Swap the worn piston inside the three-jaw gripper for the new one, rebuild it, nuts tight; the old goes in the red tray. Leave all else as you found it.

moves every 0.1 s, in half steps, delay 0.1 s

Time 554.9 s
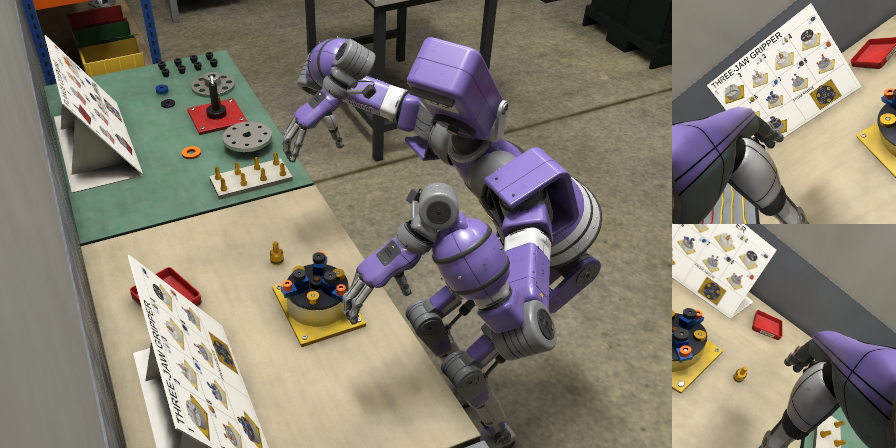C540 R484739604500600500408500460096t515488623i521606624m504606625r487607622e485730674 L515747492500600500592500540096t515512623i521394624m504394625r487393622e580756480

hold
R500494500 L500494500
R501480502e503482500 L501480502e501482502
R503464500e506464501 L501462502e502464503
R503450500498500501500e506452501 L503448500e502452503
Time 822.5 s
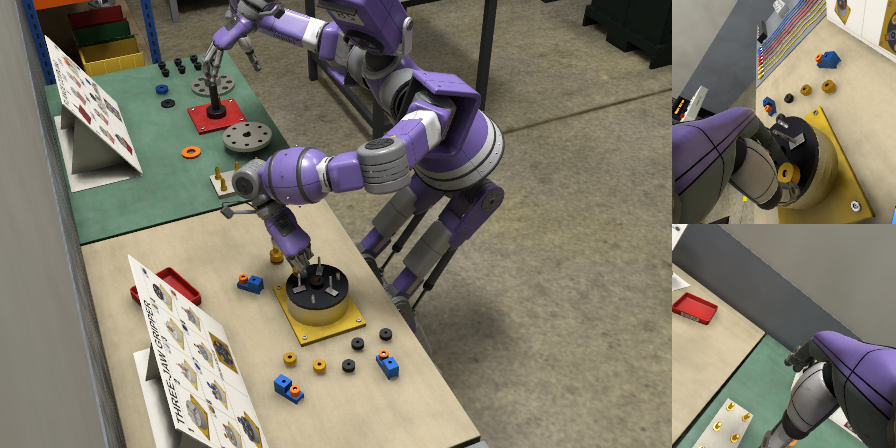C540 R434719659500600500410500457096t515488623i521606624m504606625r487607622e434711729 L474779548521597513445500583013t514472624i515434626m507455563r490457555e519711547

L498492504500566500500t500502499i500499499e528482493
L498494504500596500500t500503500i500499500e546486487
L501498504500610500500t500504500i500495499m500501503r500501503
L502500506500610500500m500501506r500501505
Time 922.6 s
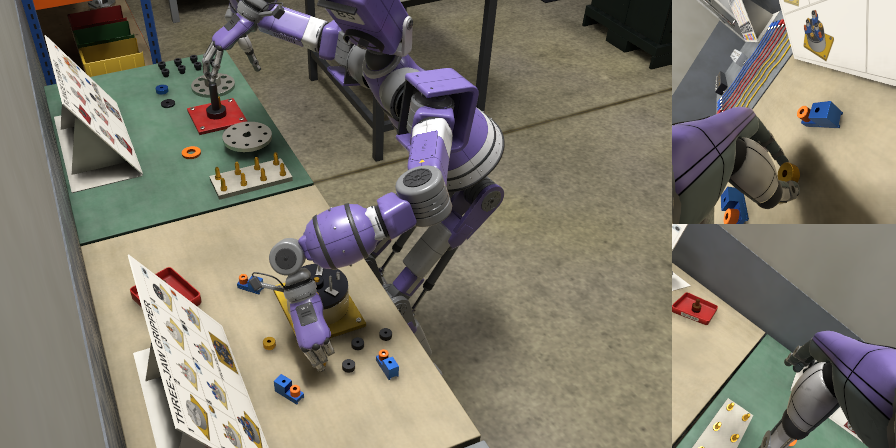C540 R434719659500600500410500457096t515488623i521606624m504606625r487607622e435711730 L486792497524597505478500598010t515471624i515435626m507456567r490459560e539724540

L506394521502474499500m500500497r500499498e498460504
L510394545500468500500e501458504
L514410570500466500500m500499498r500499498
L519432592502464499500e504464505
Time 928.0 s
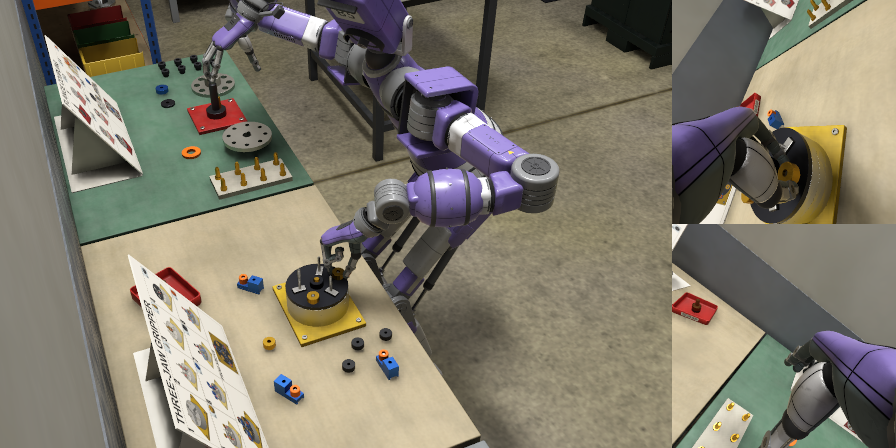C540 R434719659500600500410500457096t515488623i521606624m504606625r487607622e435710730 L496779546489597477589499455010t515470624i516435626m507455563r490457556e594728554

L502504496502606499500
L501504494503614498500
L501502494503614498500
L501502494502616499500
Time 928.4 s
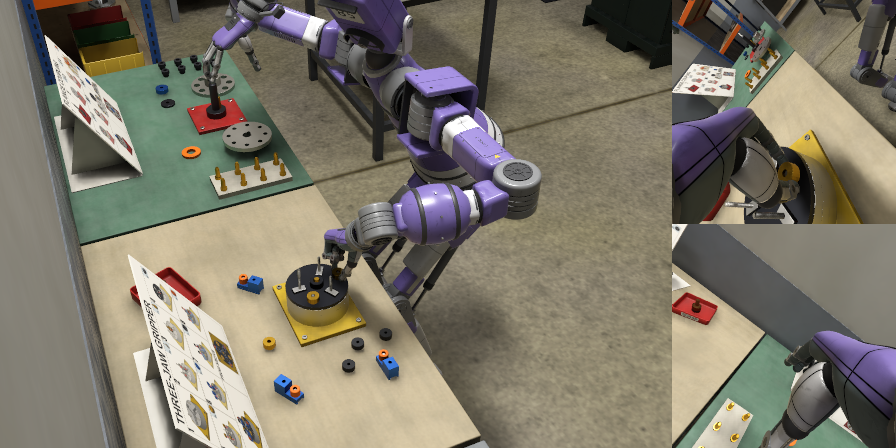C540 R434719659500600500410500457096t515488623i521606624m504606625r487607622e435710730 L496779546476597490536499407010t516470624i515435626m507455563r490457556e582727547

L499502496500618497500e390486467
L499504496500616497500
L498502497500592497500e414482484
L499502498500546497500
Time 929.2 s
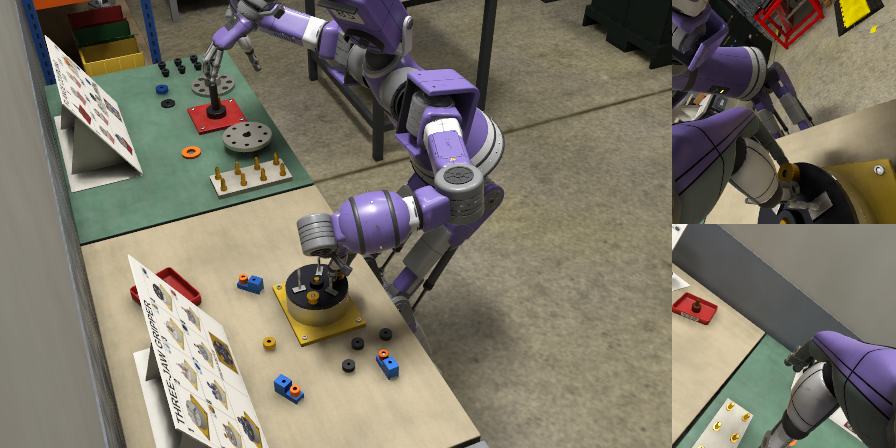C540 R434719659500600500410500457096t515488623i521606624m504606625r487607622e435710730 L496779545480597515438500421011t516471624i515435625m507455563r490457556e556723540

L500500500499492498500t500501500i500501500
L500498500500482500500i500499500
L501496502500466500500t500501500i500499500
L502494503500434500500t500502500i500498500
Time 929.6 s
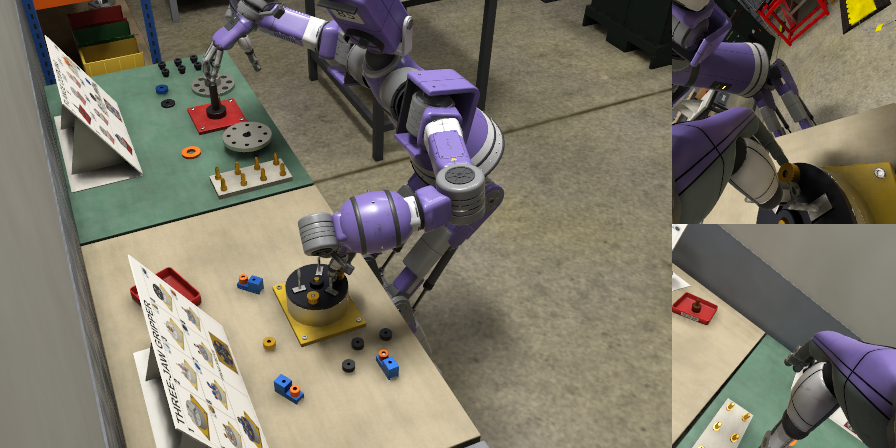C540 R434719659500600500410500457096t515488623i521606624m504606625r487607622e435711730 L496778545480597514443500418013t515473624i515434626m507455563r490457556e557723540

L501494504500404500500t500502500i500498500
L501496504501388502500t500505500i500496500m500501504r500502504
L499498506501386502500t500503500m500500506r500503506
L499498506501382502500i500498500m500500506r500502507
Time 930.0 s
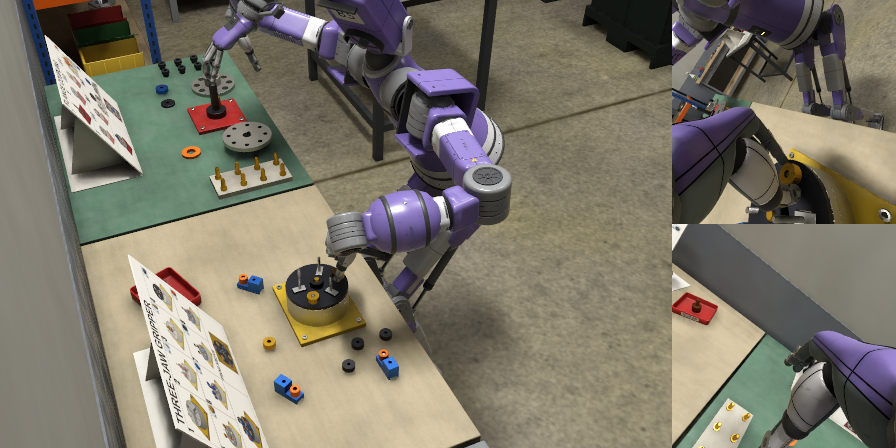C540 R434719659500600500410500457096t515488623i521606624m504606625r487607622e435711730 L496778546476597500498499400017t515475624i515431626m507456564r490457556e572726543

L498498507501386502500m499500506r500501506e590518546
L497498505501392502500m499500502r500500504
L495498504500394503500m500500502r500500503
Re500498500 L497498502500400503500m500500502e539504528
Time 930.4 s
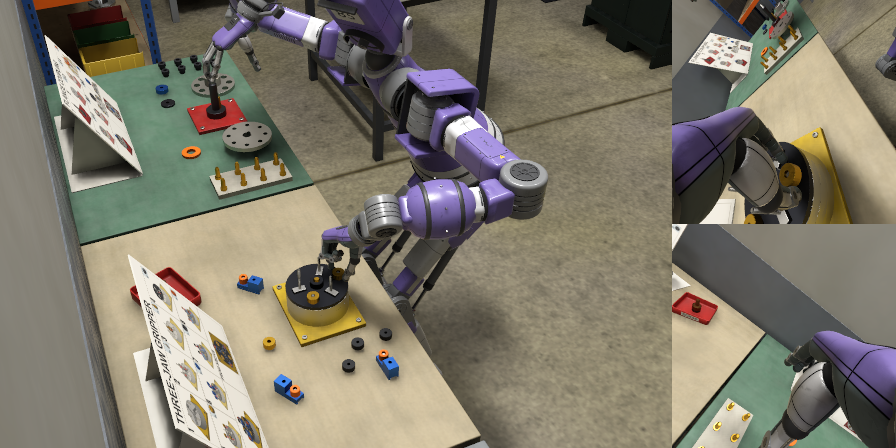C540 R434719659500600500410500457096t515488623i521606624m504606625r487607622e435711730 L496778546484597482571499429020t515477624i515429626m506456571r490460564e590729551

L495498504500408503500m500500503
L494498502500412503500
L496500501500412500500
L494498499498408501500m500500501
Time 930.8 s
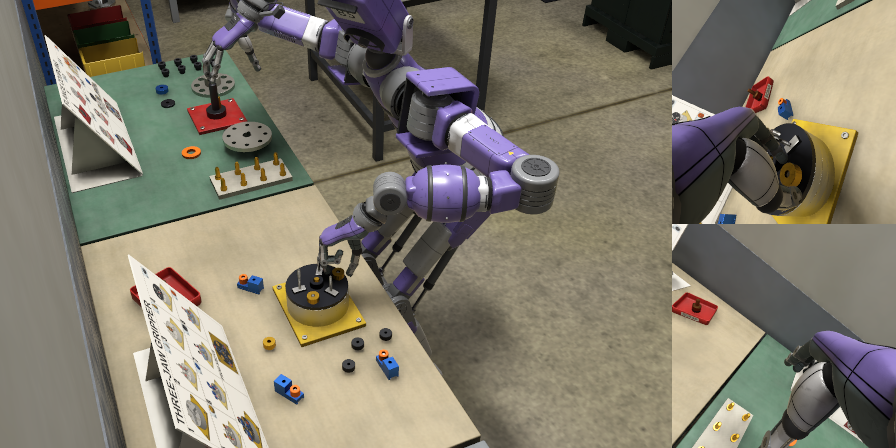C540 R434719659500600500410500457096t515488623i521606624m504606625r487607622e435711730 L496778546498597476599499489020t515477624i515429626m506456573r490459566e594729554

L494498499498402501500
L494498499498394501500
L493500498500388500500
L495500497500384500500e359484453
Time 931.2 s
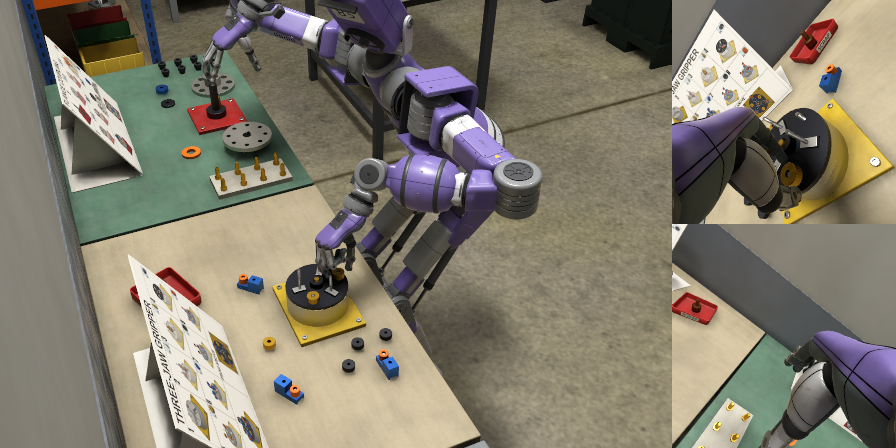C540 R434719659500600500410500457096t515488623i521606624m504606625r487607622e435710730 L496777546514597480584499555020t515477624i515429626m506456574r490459566e582727547

L496500495499384498500
L498498494498384497500e374482479
Re500502500 L499500498499386496500e390464492
Re500502500 L500498497499390496500e407442502
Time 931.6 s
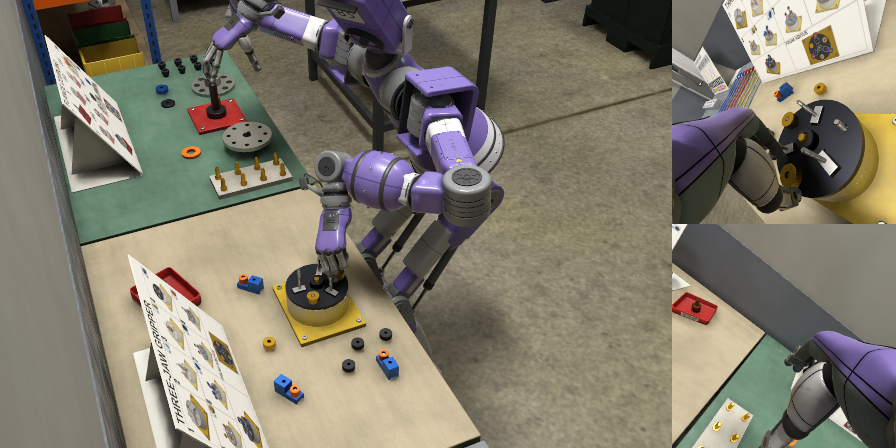C540 R434719659500600500410500457096t515488623i521606624m504606625r487607622e435711730 L495778546523597496517500598020t515477624i515429626m506456574r490459566e556724540

L502498496500392497500e428444508
L503504495500388497500e443464509
L502506496500408497500
L502504499500450497500
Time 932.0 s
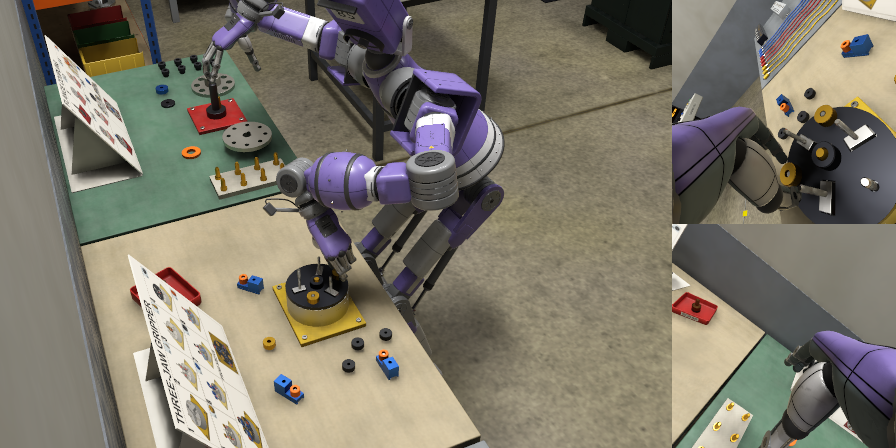C540 R434719659500600500410500457096t515488623i521606624m504606625r487607622e435710730 L495778546519597514442500581020t515477624i515429626m506456574r490459566e541714540

L500502500500484500500
L500500500t501501500
hold
Lt501496500i500506499
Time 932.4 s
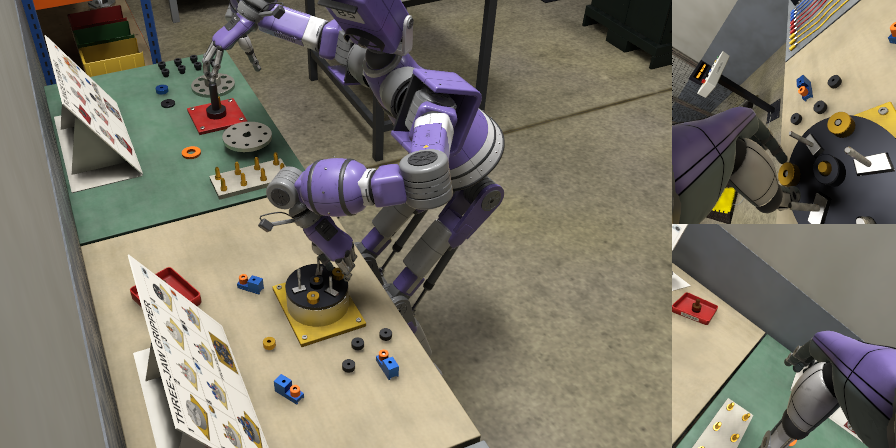C540 R434719659500600500410500457096t515488623i521606624m504606625r487607622e435710730 L495778545516597518425500567019t514476624i515429626m506456574r490459566e539715541

L498500501500504500500
L498500501500506500500t500496500i500506500
L500500500500508500500t500497500i500504500
L500500500500510500500t500497500i500499500
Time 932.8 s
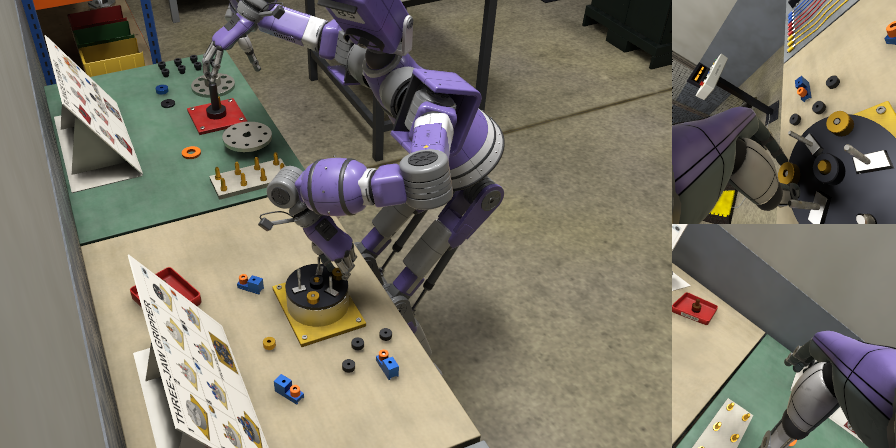C540 R434719659500600500410500457096t515488623i521606624m504606625r487607622e435710730 L495778546517597518427500568014t515473624i515433625m506456574r490459566e539714541

L498500501500514500500i501504499e497490502
L498502501500534500500t501489497i502512497m500500498r500500498
L498502501500572500500t501482495i503520494m500500497r500500497
L499500506500602500500t501481494i503522493m500500497
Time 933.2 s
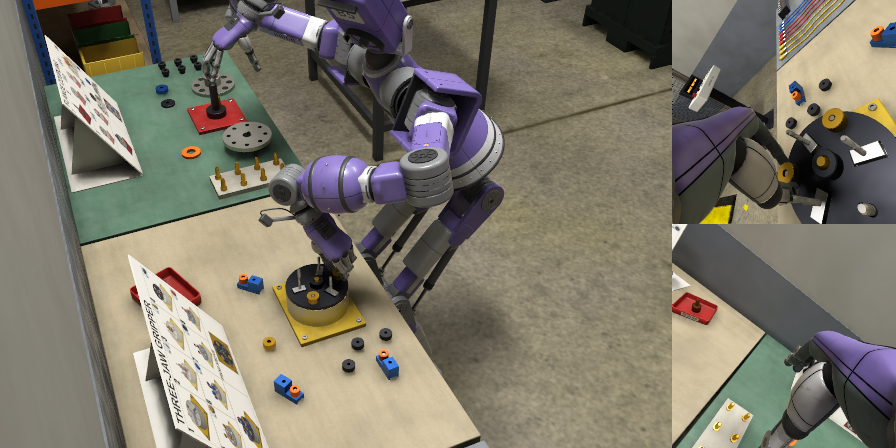C540 R434719659500600500410500457096t515488623i521606624m504606625r487607622e435711730 L495779546519597515436500577012t515471624i515434625m506456574r490459566e540713541

L499500506500614500500t501480494i503521493m500500497r500500497e563506496
L499500506500614500500m500500497r500500497
L501500507500614500500t501480493m500500497
L502502506500616500500m500500497r500500497
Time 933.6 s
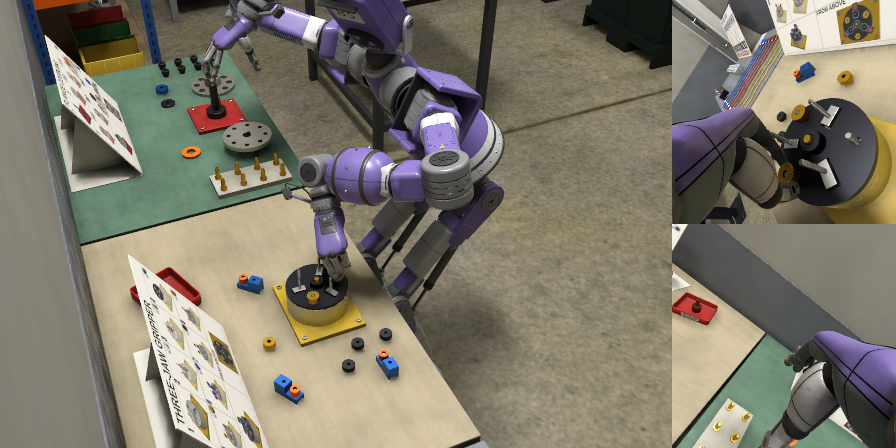C540 R434719659500600500410500457096t515488623i521606624m504606625r487607622e435710730 L495779546525597498507500600011t516471624i515435625m506456570r490459562e551715540

L504502505500614500500
L505500503501616502500i504521493m500500497r500499497
L505500503501612502500e630560556
L505502503501610502500m500500497r500499498e604528555
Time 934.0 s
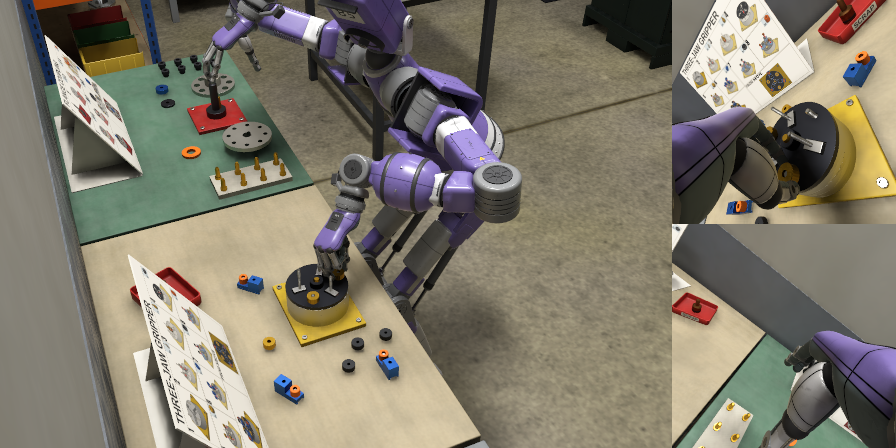C540 R434719659500600500410500457096t515488623i521606624m504606625r487607622e435711730 L495779546516597481578500563010t516471624i515435625m507456567r490459558e578727545

L506502501500600500500e571496541
Re501498502 L506500501502594499500e544480527
L504500499502588499500m500499498r500499499
L503502498501588502500
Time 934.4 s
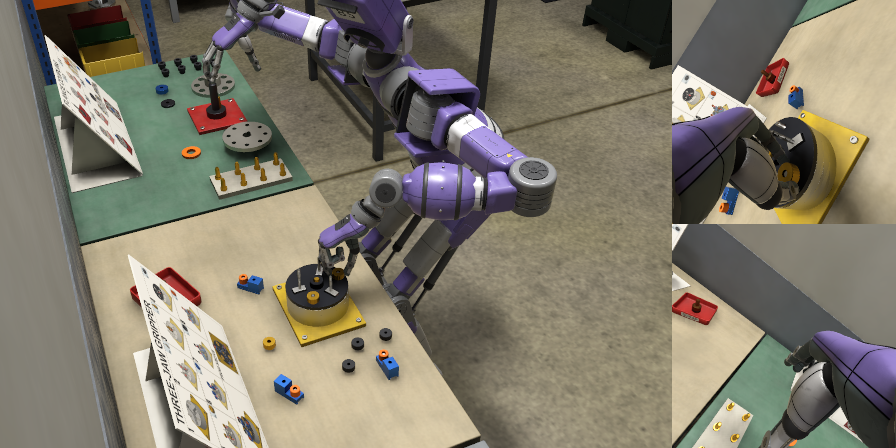C540 R434719659500600500410500457096t515488623i521606624m504606625r487607622e435710730 L496779546500597475600499495010t515471624i516435625m507456564r490458557e594729554

L503502498501590502500
L503502498500598500500
L503500498500604500500
L502500496500610500500
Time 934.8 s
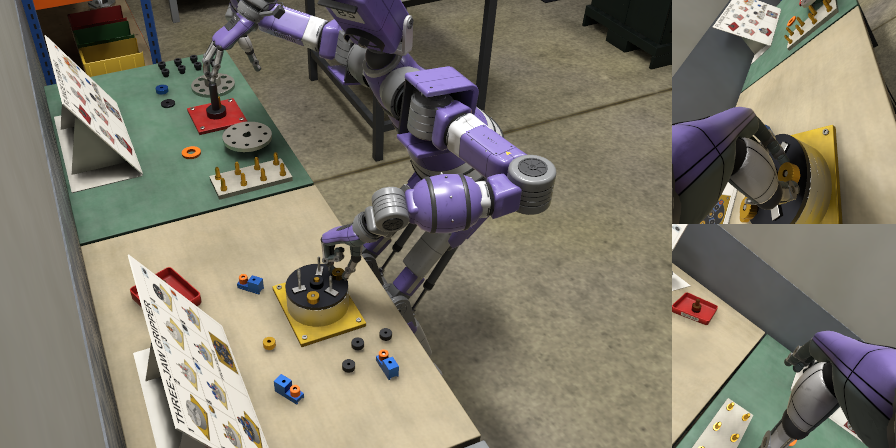C540 R434719659500600500410500457096t515488623i521606624m504606625r487607622e435710730 L496779546484597481577500436011t515471624i516435625m507455562r490457556e592728552

L502502496500614500500
L499502496499614498500
L499502496499616498500
L499502496499616498500e391488471
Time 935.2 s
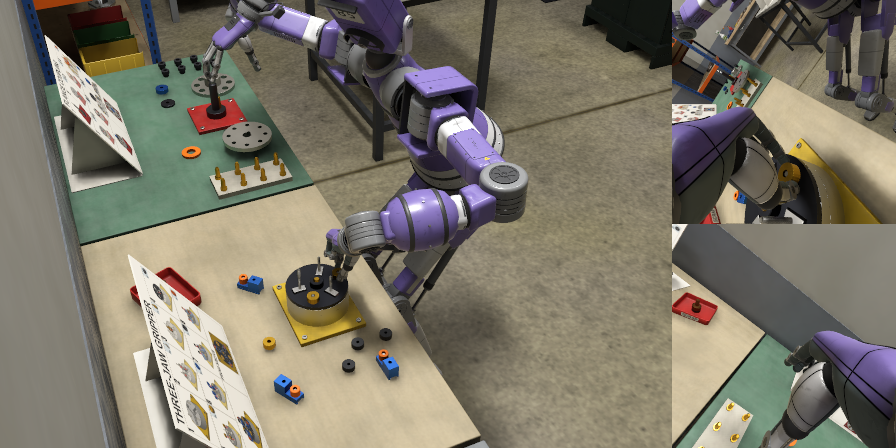C540 R434719659500600500410500457096t515488623i521606624m504606625r487607622e435710730 L496779546475597498508500400011t515471624i516435625m507455562r490457556e575726544

L498502497499614498500t502480494e394482479
L498500497498576497500
L499500498498532497500
hold
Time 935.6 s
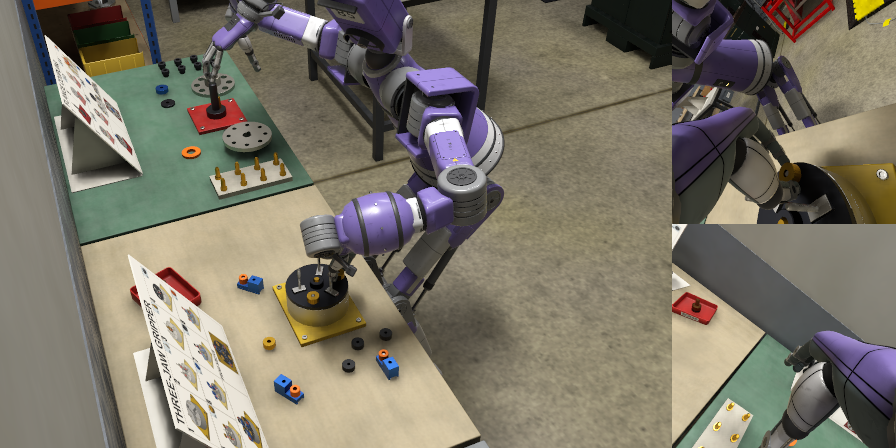C540 R434719659500600500410500457096t515488623i521606624m504606625r487607622e435710730 L496779546480597516441501420011t517471624i517435625m507455562r490457556e556724540

hold
hold
hold
L500502500
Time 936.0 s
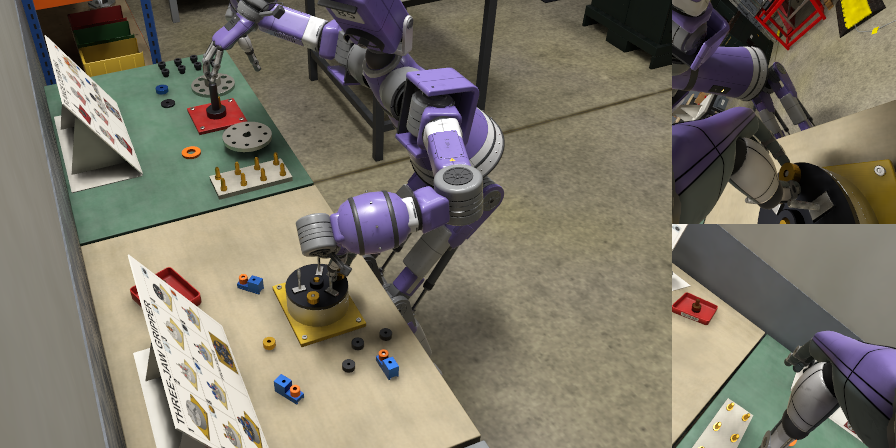C540 R434719659500600500410500457096t515488623i521606624m504606625r487607622e435710730 L496779546481597516438501421011t517471624i517435625m507455562r490457556e555723539

hold
L502504499
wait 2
L500500500500498500500t502484495i502517494
L500500500500492500500t500494498i500507498
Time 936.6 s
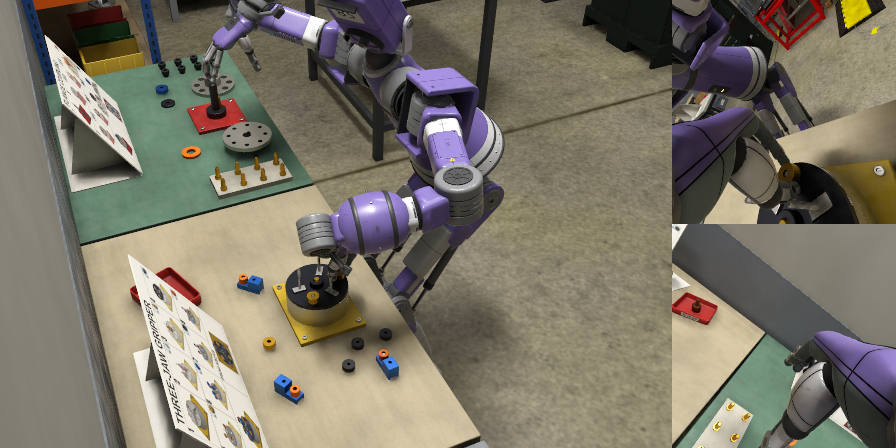C540 R434719659500600500410500457096t515488623i521606624m504606625r487607622e435710730 L496779545481597515438500421011t516471624i516435625m507455562r490457556e555723540

L501498502500482500500t500501500i500499500
L503494500500468500500t500501500i500499500
L501494502498436501500t501501500i501498500
L501496504498406501500t500501500i500498500
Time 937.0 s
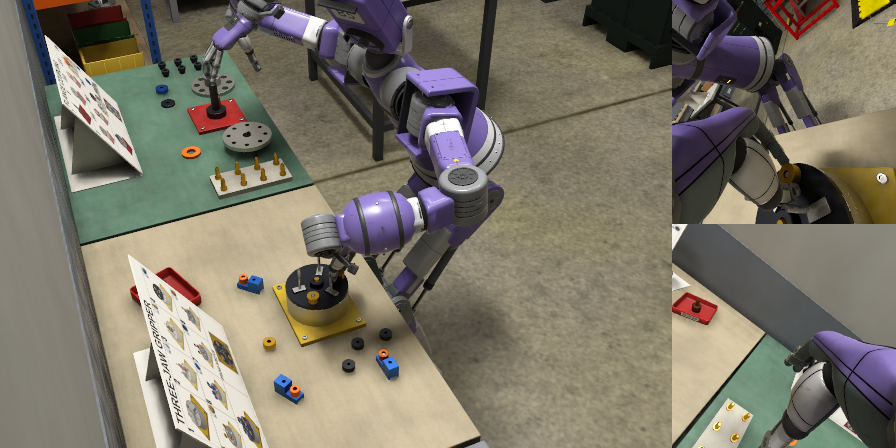C540 R434719659500600500410500457096t515488623i521606624m504606625r487607622e435710730 L496778545479597513449500414014t515473624i516434626m507455562r490457556e559724540

L502498506500388500500t500504500i500497500
L501498504501384502500i500497500
L501500504501382502500i500498500m500501503r500501503e603518544
L499500506501386502500i499499500m500502507r500502506
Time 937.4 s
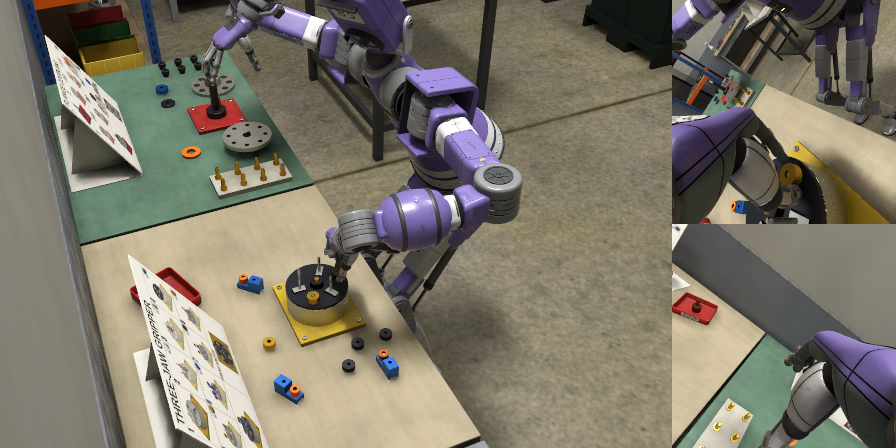C540 R434719659500600500410500457096t515488623i521606624m504606625r487607622e435710730 L496778546477597495519499402019t516476624i516430626m507455562r490457556e577726545

Re499500498 L497498505500390503500m500501509r500502508e575516543
L497498502500396503500t499500500m500501507
L495498504500402503500m500500505r500500504
L497502502500408500500r500500502e520498515
